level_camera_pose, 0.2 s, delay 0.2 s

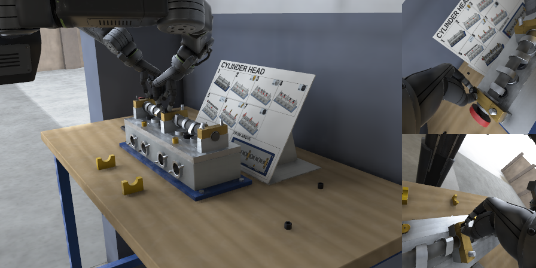R -109 268 1119, 0 100 -1, -97 0 22, 3, tips 13 28 105, 13 50 106, 6 36 62, -9 34 56, -18 33 50. L -168 270 1318, -1 100 0, -98 -1 -22, 4, tips 13 -27 104, 13 -50 106, 5 -36 62, -8 -34 56, -18 -33 50. Base. Camera 442, -1 30 95, 100 3 0
R473567530500600499403500522003t500500500i500500500m500500500r500500500l500500500 L458568580499600500402499478004t500500500i500500500m500500500r500500500l500500500 B500500500

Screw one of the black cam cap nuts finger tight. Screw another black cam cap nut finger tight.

R473567530500600500438500578000t502514495i503485494m500500495r500500497l501500497 L458567580499600501411499546000t501485495i503515494m500500496r500500497l500500498
